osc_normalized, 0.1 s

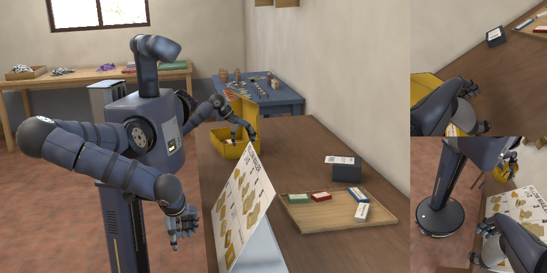R 271 -359 915, 0 0 -100, -17 99 0, 42, tips 15 18 124, 21 75 126, 4 75 125, -12 75 121, -28 78 109. L 239 506 892, 5 -10 -99, -91 -40 -1, 62, tips 15 -8 124, 21 -85 125, 4 -85 125, -12 -86 121, -28 -88 109. Base. Camera 691 -1257 1517, -32 90 -31, 95 32 -6

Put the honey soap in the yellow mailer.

[0.000, 0.000, 0.000, 0.000, 0.000, 0.000, 0.13, 0.000, 0.000, 0.000, 0.000, 0.000, 0.000, 0.000, 0.000, 0.000, 0.000, 0.000, 0.000, 0.000, 0.000, 0.000, 0.118, -0.068, -0.001, -0.014, -0.004, -0.061, -0.31, 0.000, 0.000, 0.000, 0.000, 0.000, 0.000, 0.000, 0.000, 0.000, 0.000, 0.000, 0.000, 0.000, 0.000, 0.000, 0.000, 0.000, 0.000]
